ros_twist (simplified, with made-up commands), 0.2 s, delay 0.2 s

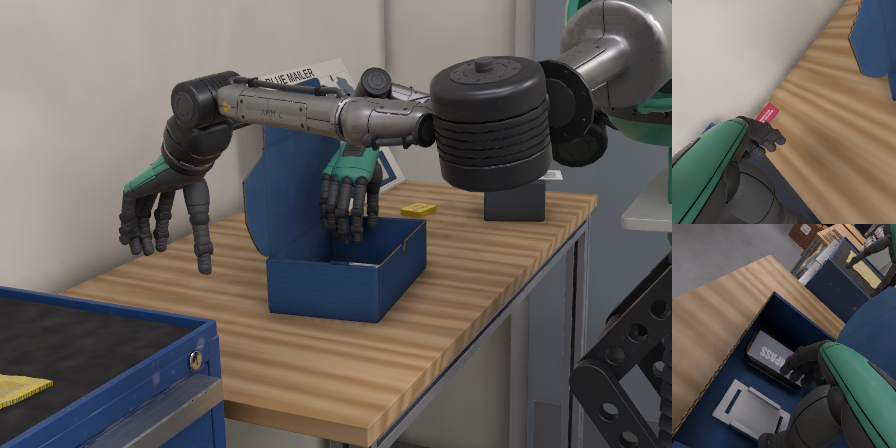R 478 -24 83, -2 1 -100, -10 99 1, 69, tips 15 5 124, 21 88 126, 4 88 125, -12 89 122, -28 91 108. L 527 374 152, 3 -1 -100, -93 37 -3, 89, tips 15 5 125, 21 -99 125, 4 -99 125, -12 -99 121, -27 -98 106. Base. Camera -150 1273 484, 45 -86 -26, -89 -45 -3

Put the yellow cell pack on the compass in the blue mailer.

right_twist: {linear: {x: 0.002, y: 0.001, z: 0.010}, angular: {x: 0.00, y: 0.00, z: 0.00}}
right_gripper: {position: 0.069}
right_thumb: {thumb_x: 0.000, thumb_y: 0.000, thumb_z: 0.000}
right_index: {index_x: 0.000, index_y: 0.000, index_z: 0.000}
right_middle: {middle_x: 0.000, middle_y: 0.000, middle_z: 0.000}
right_ring: {ring_x: 0.000, ring_y: 0.000, ring_z: 0.000}
right_little: {little_x: 0.000, little_y: 0.000, little_z: 0.000}
left_twist: {linear: {x: 0.000, y: 0.000, z: 0.000}, angular: {x: 0.00, y: 0.00, z: 0.00}}
left_gripper: {position: 0.090}
left_thumb: {thumb_x: 0.000, thumb_y: 0.000, thumb_z: 0.000}
left_index: {index_x: 0.000, index_y: 0.000, index_z: 0.000}
left_middle: {middle_x: 0.000, middle_y: 0.000, middle_z: 0.000}
left_ring: {ring_x: 0.000, ring_y: 0.000, ring_z: 0.000}
left_little: {little_x: 0.000, little_y: 0.000, little_z: 0.000}
cmd_vel: {linear: {x: 0.000, y: 0.000}, angular: {z: 0.00}}
